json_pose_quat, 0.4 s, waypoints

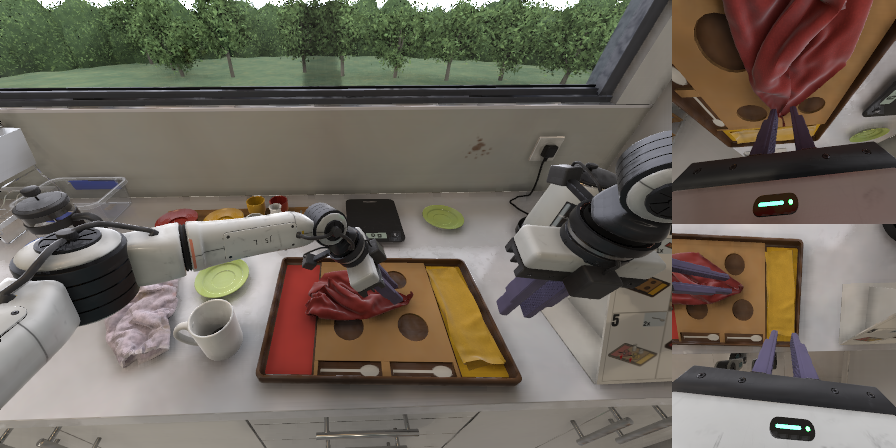R 381 -302 171, 18 -3 -98, -18 -98 0, 25. L 509 -151 46, 5 -57 -82, 100 8 0, 24. Base. Head -3 39. Camera 156 -5 533, 78 -4 -63, -5 -100 0
{"right": {"position": [0.381, -0.302, 0.171], "rotation": [0.006, 0.992, -0.091, 0.089], "gripper": 0.025}, "left": {"position": [0.509, -0.151, 0.046], "rotation": [0.222, 0.647, 0.701, -0.203], "gripper": 0.024}, "base": [0.000, 0.000, 0.000], "head": [-0.053, 0.680]}

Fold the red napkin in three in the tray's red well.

{"right": {"position": [0.381, -0.302, 0.172]}, "left": {"position": [0.525, -0.069, 0.117], "rotation": [0.135, 0.787, 0.586, -0.139]}}
